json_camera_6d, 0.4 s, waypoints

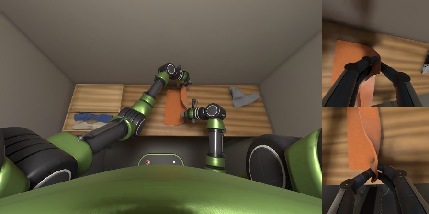R 159 57 849, -10 15 98, 99 5 9, 0, tips 0 -8 146, 12 5 148, -12 3 146. L 158 -144 937, 26 27 93, 96 -16 -23, 0, tips 0 7 145, 12 -1 145, -12 -3 148. Base. Head 0 66. Camera 918, 0 -41 -91
{"right": {"position": [0.159, 0.057, 0.849], "rotation": [0.031, -0.987, 0.156, 0.995, 0.046, 0.090], "gripper": 0.000, "thumb": [0.000, -0.008, 0.146], "index": [0.012, 0.005, 0.148], "middle": [-0.012, 0.003, 0.146]}, "left": {"position": [0.158, -0.144, 0.937], "rotation": [-0.084, -0.949, 0.303, 0.961, -0.158, -0.226], "gripper": 0.000, "thumb": [0.000, 0.007, 0.145], "index": [0.012, -0.001, 0.145], "middle": [-0.012, -0.003, 0.148]}, "base": [0.000, 0.000, 0.000], "head": [0.001, 1.150]}

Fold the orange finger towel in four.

{"right": {"position": [0.183, 0.064, 0.867], "rotation": [0.032, -0.987, 0.157, 0.995, 0.046, 0.087], "gripper": 0.000, "thumb": [0.000, 0.021, 0.127], "index": [0.012, -0.019, 0.133], "middle": [-0.012, -0.019, 0.134]}, "left": {"position": [0.183, -0.136, 0.955], "rotation": [-0.085, -0.950, 0.300, 0.961, -0.157, -0.228], "gripper": 0.000, "thumb": [0.000, -0.022, 0.127], "index": [0.012, 0.019, 0.134], "middle": [-0.012, 0.022, 0.134]}, "base": [0.000, 0.000, 0.000], "head": [0.002, 1.149]}
